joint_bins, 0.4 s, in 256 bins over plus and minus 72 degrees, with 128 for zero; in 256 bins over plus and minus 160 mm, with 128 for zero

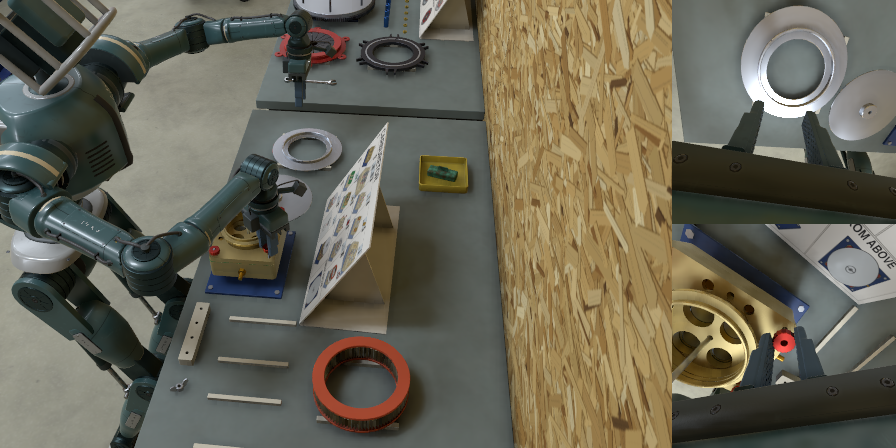R joints 84 27 -85 93 -96 92 -162, 475 -87 953, 0 0 -100, 74 -67 0, 24. L joints 57 70 -45 80 87 -100 8, 456 472 973, 0 -18 -98, 2 -98 18, 43. Torso joints 406. Base. Camera 769 -1126 2019, -10 72 -68, 99 12 -1

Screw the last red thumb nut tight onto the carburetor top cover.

127 128 127 128 127 127 128 0 128 128 128 128 128 128 128 101 128 128 128 128
